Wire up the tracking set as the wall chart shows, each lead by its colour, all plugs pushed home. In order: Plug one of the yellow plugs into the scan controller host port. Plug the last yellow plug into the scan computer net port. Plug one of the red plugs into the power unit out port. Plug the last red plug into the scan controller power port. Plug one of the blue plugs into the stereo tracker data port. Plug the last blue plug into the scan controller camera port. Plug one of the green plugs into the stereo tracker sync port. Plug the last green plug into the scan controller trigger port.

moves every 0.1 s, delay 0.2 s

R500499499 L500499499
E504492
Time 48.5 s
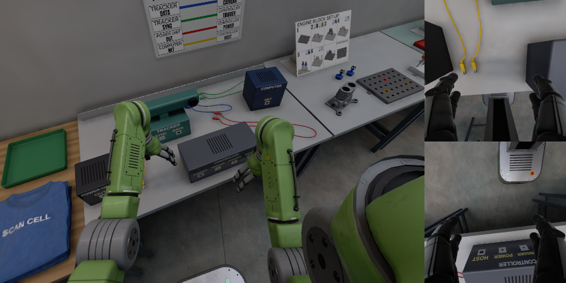C553 R537660329500600500405500469126t518426647i518574647m482574647r482426647e541623257 L444660344500600500595500531126t518574647i518426647m482426647r482574647e446612268 E482553

E514473
E523456
E525453
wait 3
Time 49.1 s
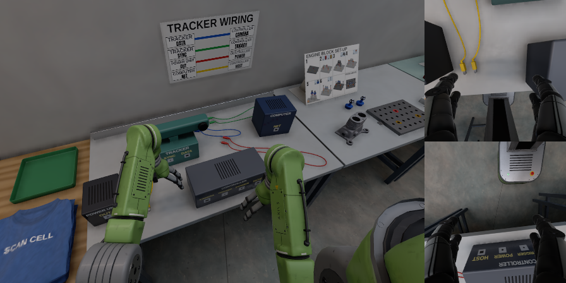C544 R545663323500600500403500477126t518426647i518574647m482574647r482426647e543627251 L454663345500600500597500523126t518574647i518426647m482426647r482574647e450616270 E487544

hold
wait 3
E502505
E510523
E520544
E526555
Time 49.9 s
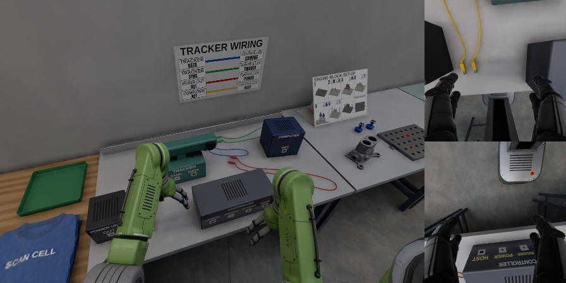C543 R547664322500600500402500479126t518426647i518574647m482574647r482426647e544627249 L457664346500600500598500521126t518574647i518426647m482426647r482574647e451616270 E488542

E521545
hold
hold
hold
hold
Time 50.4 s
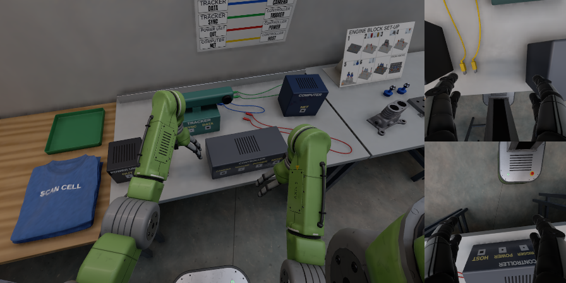C555 R557659320500600500401500489126t518426647i518574647m482574647r482426647e546623248 L469659353500600500599500511126t518574647i518426647m482426647r482574647e455611278 E494554

hold
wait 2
R499496499e500497500 L499496499e500496500
R499489499e500489500 L499488499e500489500
R500482499e500482501 L500481499e500482500
R500480498e500482501 L500481498e500481500
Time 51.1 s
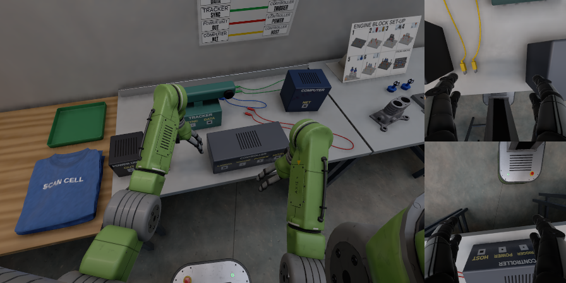C555 R557659320500600500401500489126t518426647i518574647m482574647r482426647e546622248 L469659353500600500599500511126t518574647i518426647m482426647r482574647e455611278 E494555

R500485498e500487501 L500486498e500486500
Re500494501
hold
hold
hold
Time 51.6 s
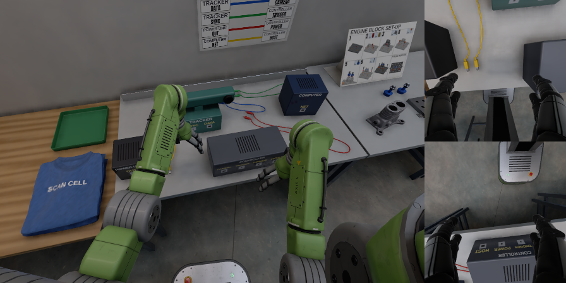C555 R557659320500600500401500489126t518426647i518574647m482574647r482426647e546623248 L469659353500600500599500511126t518574647i518426647m482426647r482574647e455611279 E494555

hold
R511499502501495494500t500504500i500496500m500496500r500504500e500498502 L481498508505499505500t500495500i500505500m500505500r500495500
R524499506501491488500t500510500i500490500m500490500r500510500e500497503 L462497518509497511500t500490500i500510500m500510500r500490500
R530498509501488484500t500512500i500489500m500489500r500511500e500497503 L451495524512496514500t500488500i500512500m500512500r500488500
R532496510502487483500t500510500i500489500m500489500r500511500e500501504 L449493525512497516500t500490500i500511500m500511500r500489500e496502501
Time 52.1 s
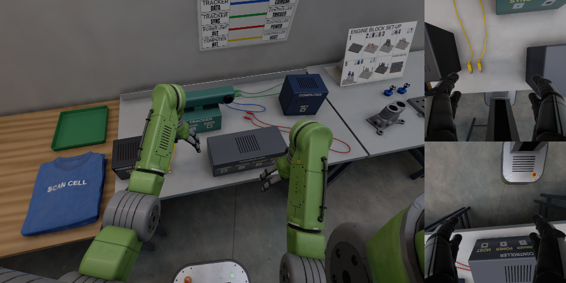C555 R561659321507600501402507483122t518431647i518569647m482569647r482431647e546622249 L462659357493600506599506513121t518569647i518431647m482431647r482569647e454612279 E494555

R532493512502486482500t500507500i500489500m500489500r500511500e500502501 L447489525513497517500t500493500i500511500m500511500r500489500e493505501
R533490513501486481500t500505500i500489500m500489500r500511500 L446485524513497517500t500495500i500511500m500511500r500489500
R533488515501486480500t500505500i500489500m500489500r500511500 L445481522514497517500t500495500i500511500m500511500r500489500
R533485516501485479500t500506500i500489500m500489500r500511500 L444479521514498518500t500494500i500511500m500511500r500489500
R531482518501484479500t500507500i500489500m500489500r500511500 L445475521514498519500t500493500i500511500m500511500r500489500
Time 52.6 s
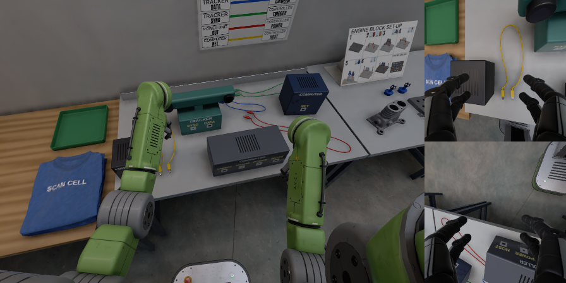C555 R579655328536593508415536461091t518444647i518551647m482551647r482449647e546621251 L434652370466591525593529522091t518556647i518449647m482449647r482551647e451613279 E494555

R530479520500484478500t500508500i500489500m500489500r500511500 L446471520515499520500t500492500i500511500m500511500r500489500
R528476523500484478500t500509500i500489500m500489500r500511500 L448467519515500520500t500491500i500512500m500512500r500488500
R526475524500483477500t500509500i500488500m500488500r500512500 L450465518514501520500t500491500i500512500m500512500r500488500
R523471526500482476500t500509500i500488500m500488500r500512500 L453461517514501521500t500491500i500512500m500512500r500488500
R520469527499482475500t500510500i500487500m500487500r500513500 L457459515514502521500t500490500i500513500m500513500r500488500
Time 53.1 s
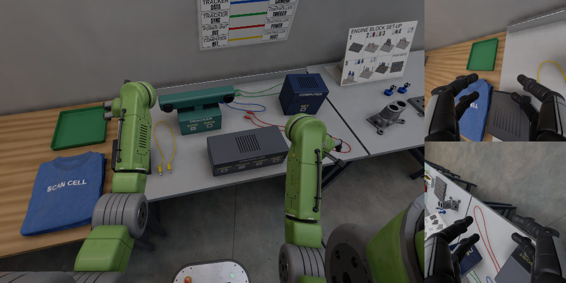C555 R595644340564574522448562441062t518457647i518535647m482535647r482465647e547623253 L407637381439566543579551533061t518543647i518466647m482466647r482534647e447615279 E494555

R516466529499482475500t500512499i500494499m500494499r500506499 L462456514514504522500t500488500i500513500m500513500r500487500
R512464530499482475500t500512499i500494499m500494499r500506499 L467454514514505522500t500488500i500506500m500506500r500494500
R507462531499482474500t500512500 L473454513513506522500t500487500i500506500m500506500r500494500
R503462532498481473500t500506498i500486496m500486496r500514496 L478454512512508521500t500487500
R497461533498481473500t500501500i500499500m500499500r500501500 L485454512511509521500t500492497i500515495m500515495r500485495
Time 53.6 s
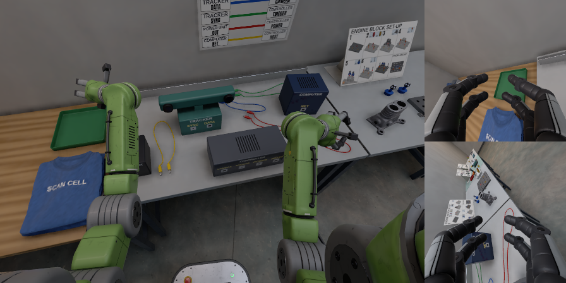C555 R603626355579544543498572430033t518474646i518523646m482523646r482477646e547625256 L388614390425529559560568542029t518525647i518480647m482480647r482520647e443617279 E494555

R492461533498481473500t500502500i500499500m500499500r500501500 L492455512510510521500t500498500i500501500m500501500r500498500
R486461533498481472500t500514496i500487495m500487495r500513495 L499458512508512522500t500499500
R482462532498481472500t500500501i500503501m500503501r500497501 L505460512507513521500
R475464531498481472500t500498501 L512465512506514521500
R470465530498481471500 L519468512505516520500r500501500
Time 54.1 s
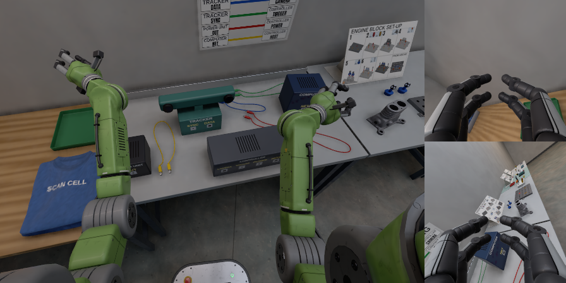C555 R598606373574510566551556435011t518484644i518511643m482511643r482489643e547626259 L384591397433493574541580544017t518517646i518484647m482484647r482516647e440619278 E494555

R465468528498481471500 L525475512503517520500
R461471526498481471500 L530479512501518520500
R456474524499481471500 L536485512499519519500
R453477522499481471500 L540490511498520518500
R451482518499481471500 L542496508497520518500
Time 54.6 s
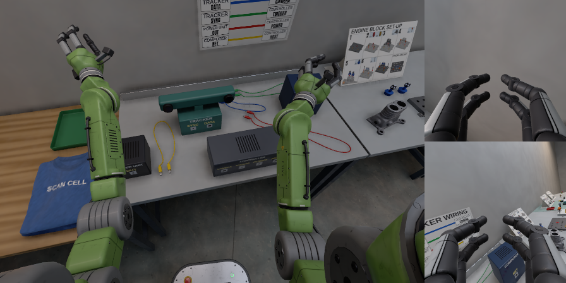C555 R579590389547482586588518456027t518479646i518521646m482521646r482479646e547625261 L399579404463473589524589538018t518517646i518483647m482483647r482516647e438617276 E494555

R449487514499481471500 L545502506496520517500
R447492510500481471500e500492500 L548510504494520517500e501461495
R444496508500481471500 L551516503492521516500
R444498505501481471500e500475499 L551523501489521516500e501482499
R442504502501481471500 L551528497488521516500e501493500
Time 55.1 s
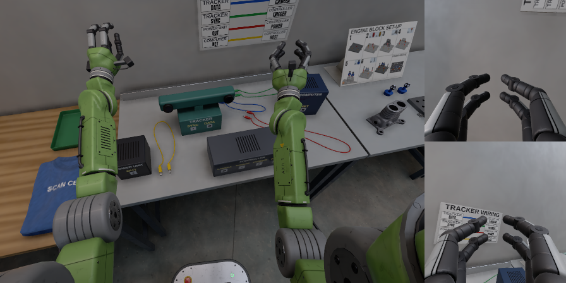C555 R552585397506470595594470485027t518479646i518521646m482521646r482479646e546620261 L422582409502475597507597525018t518517646i518483647m482483647r482516647e439599273 E494555

R437511499500479469500 L550533493486520516500e501500500
R440517495499479469500 L548537490485520516500e502504501
R448519490501480472500 L544541487484519516500e502510502
R451521487501480473500 L541543483484519516500e502510503
R454524484502480473500 L538545479483518516500e503505502
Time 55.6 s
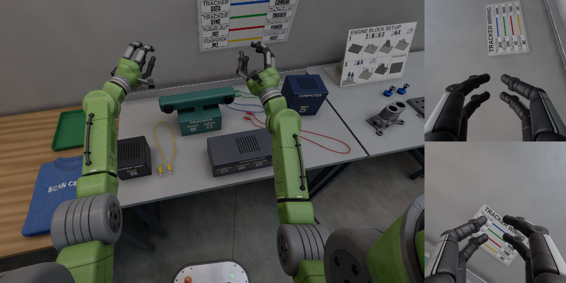C555 R522590395462477589569428511027t518479646i518521646m482521646r482479646e546615263 L448600405538503592484599503018t518517646i518483647m482483647r482517647e440600271 E494555

R457524481502480474500e500486506 L534544476482517517500e503502503
R462530479502480475500e500489504 L528545473482516517500e504499502
R466530476502480475500 L524544471482515517500e504498503
R470534474503480476500 L519545469482514516500e504502503
R474533473503480477500e500503505 L515542468482513517500e505499503
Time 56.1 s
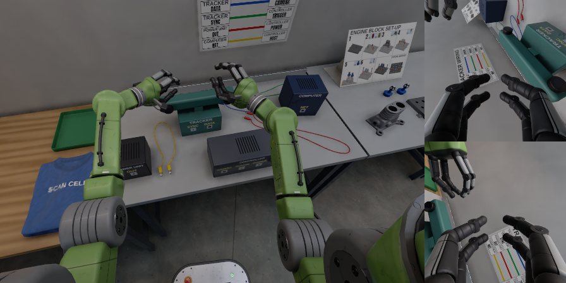C555 R500606386429499570525406524027t518479646i518521646m482521646r482479646e546613264 L464625393555542572455588483018t518517646i518483647m482483647r482517647e442602271 E494555

R479535473502480477500 L510540466482512517500e505498502
R483532472502480478500 L505536465482511518500e505499502
R488533471502480479500 L500534465483510518500
R492533470503480480500 L497530466484509518500
R496532471503480481500e499491507 L493526466484508518500e505500503
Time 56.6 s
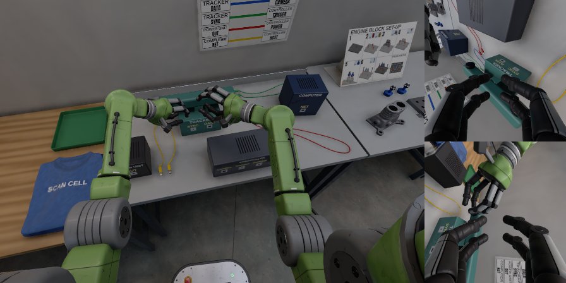C555 R490624371415527544480404520027t518479646i518521646m482521646r482479646e545613266 L468644376549575544428563472018t518517646i518483647m482483647r482517647e445602271 E494555

R499531471502481481500e500492506 L490523467485508518500e505502503
R502528472502481482500e499493506 L487519469486507518500e503502503
R505528473502482483500 L486517470486507518500
R508526475501482484500 L484512472487506518500e505501503
R510524476501483485500 L483509474488505517500
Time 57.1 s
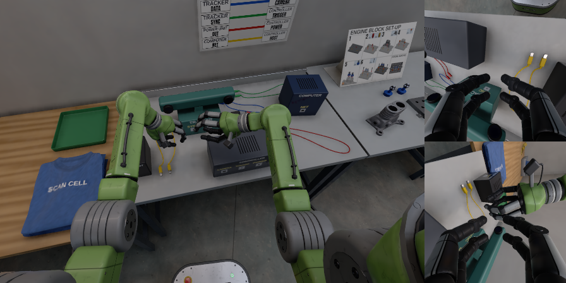C555 R490641357417553518447415504027t518479646i518521646m482521646r482479646e545611268 L462657359526595518409530470018t518517646i518483647m482483647r482517647e447603271 E494555

R512521478501483486500 L482506476490505517500
R513519479501484487500 L482503479491505516500
R509512486500489492500 L488502485493503511500
hold
R500500499
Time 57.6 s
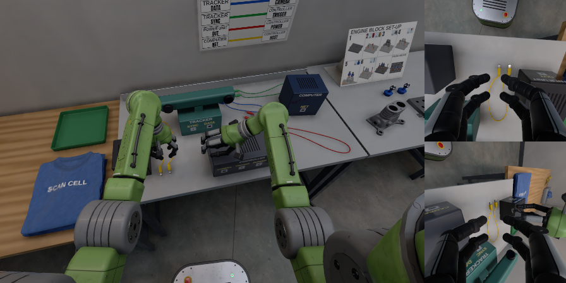C555 R496651346428570499431429486027t518479646i518521646m482521646r482479646e545610270 L453660348501600501403501475018t518517646i518483647m482483647r482517647e449602271 E494555

R500500499500500499500 L500499499
hold
hold
hold
hold
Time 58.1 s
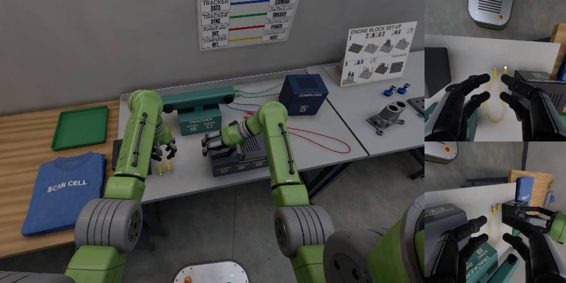C555 R496652346429571498430430486027t518479646i518521646m482521646r482479646e545610270 L453660348500600500403500475018t518517646i518483647m482483647r482517647e449601271 E494555

hold
R500499498 L500499498
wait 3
L500516498
L501534497
L501549496
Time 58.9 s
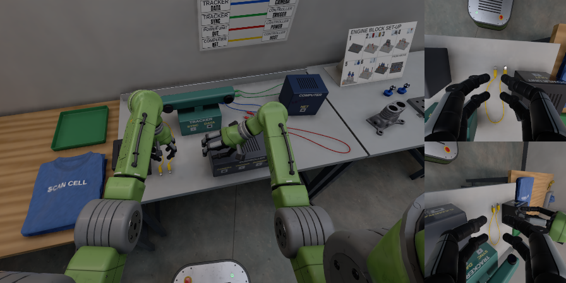C555 R496651346429571498430430486027t518479646i518521646m482521646r482479646e545610270 L453660348500600500403500475018t518517646i518483647m482483647r482517647e449602271 E494555

R499499499 L501553496501499500500
L500550496
L500540497
L500522498
L500508499
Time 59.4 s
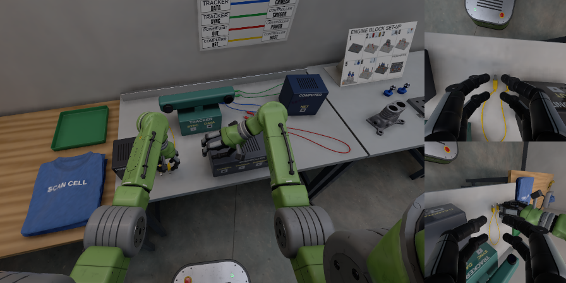C555 R496651346429571498430430486027t518479646i518521646m482521646r482479646e545610270 L453684346500600499403500474018t518517646i518483647m482483647r482517647e449612270 E494555

hold
hold
L500508500
L500517501
L500519500
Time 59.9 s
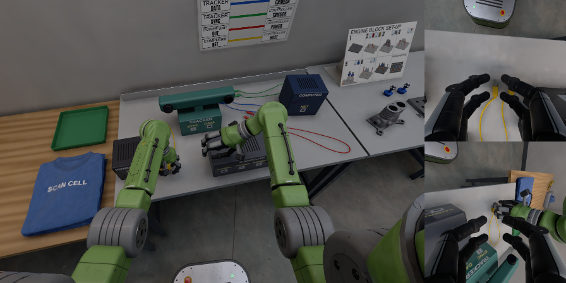C555 R496651346429571498430430486027t518479646i518521646m482521646r482479646e545610270 L453688347500600500403500474018t518517646i518483647m482483647r482517647e449613270 E494555

L500514500
L500510499
L500507499
L500504498
hold
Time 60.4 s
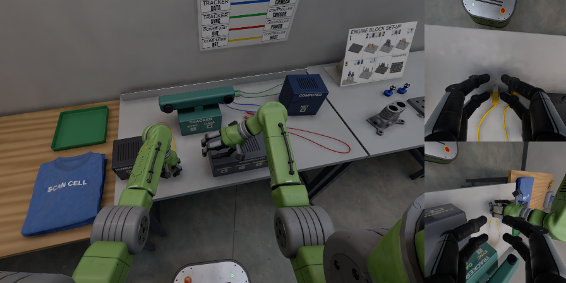C555 R496651346429571498430430486027t518479646i518521646m482521646r482479646e545610269 L453696347500600500403500474018t518517646i518483647m482483647r482517647e449616272 E494555

hold
hold
L500500499
L500502499
hold
hold
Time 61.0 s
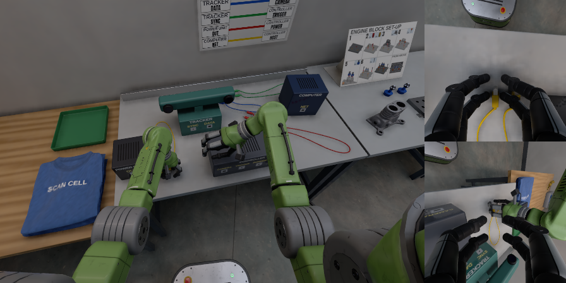C555 R496651346429571498430430486027t518479646i518521646m482521646r482479646e545610270 L453697347500600500403500474018t518517646i518483647m482483647r482516647e449616272 E494555

Lr500501500
hold
Lm500509500r500492500
Lm500518493r500482493
Lm500516493
hold
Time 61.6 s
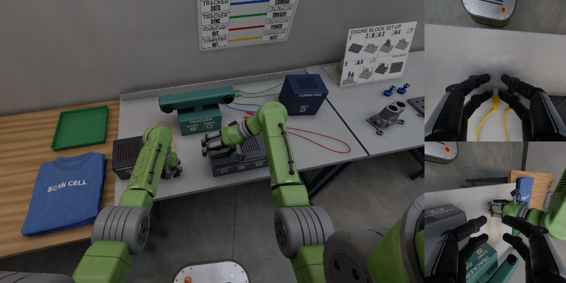C555 R496651346429571498430430486027t518479646i518521646m482521646r482479646e544610270 L453697347500600500403500474017t518517646i518483647m482486647r482513647e449616272 E494555

Lr500487493
hold
Lr500488494
hold
hold
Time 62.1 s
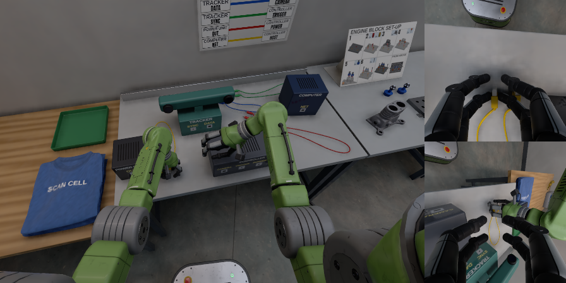C555 R496651346429571498430430486027t518479646i518521646m482521646r482479646e544610270 L453697347500600500403500474017t518517646i518483647m482487646r482511645e449616272 E494555

hold
L500491500500496499500
L501482502500490498500
L502478505500478494500
L502484504499466491500
L502487504498460489500
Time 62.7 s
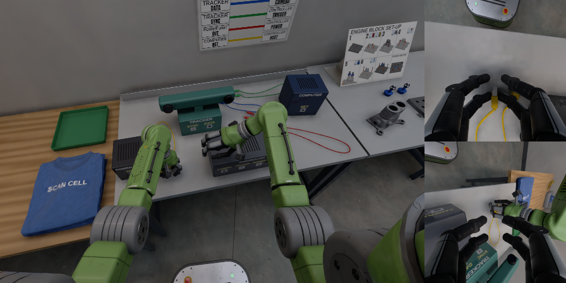C555 R496651346429571498430430486027t518479646i518521646m482521646r482479646e545610270 L453693348502600501406502465018t518517646i518483647m482488646r482512645e449613272 E494555

L502489504497459488500
L502490505495459488500
L502490505493459488500
L502491505491459488500
Re500499501 L502491505490460487500e493499505
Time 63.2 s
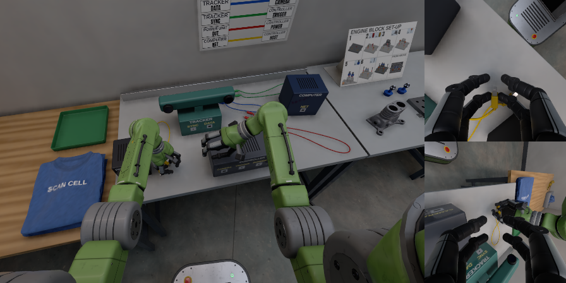C555 R496651346429571498430430486027t518479646i518521646m482521646r482479646e545610270 L455687351521598503453513413018t518517646i518483647m482488646r482512645e445609274 E494555

L502492505489461487500e493501505
L502492504488461487500e493501504
L503491505486461487500e493498506
Re500500501 L503492504484462487500e493502506
L503491505483463486500e493502507
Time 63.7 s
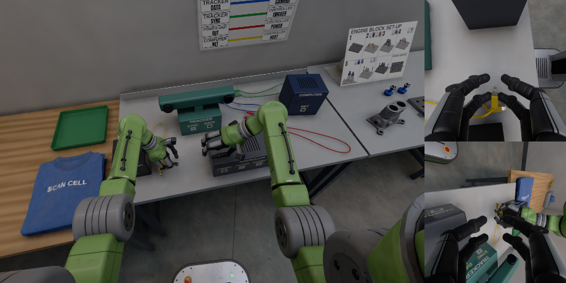C555 R496651346429571498430430486027t518479646i518521646m482521646r482479646e545609269 L457682354539592506523496403018t518517646i518483647m482488646r482512645e442608275 E494555

R498501499 L503492505481464486500
R487508498 L503491506480465486500
R473517497 L503492505479466486500
R461526495 L503491506477466485500
R455529495 L503490507477468486500
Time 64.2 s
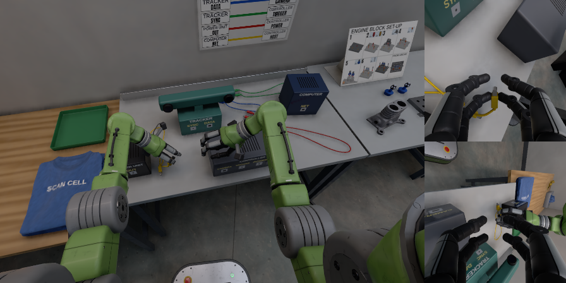C555 R492653346429571498430430486027t518479646i518521646m482521646r482479646e543610270 L459677357556582508570457443018t518517646i518483647m482488646r482512645e438604280 E494555

R459527495 L503490506479473488500
R467521496501501499500 L503492505483479490500
R482512497 L503494502490488494500
R494504498
hold
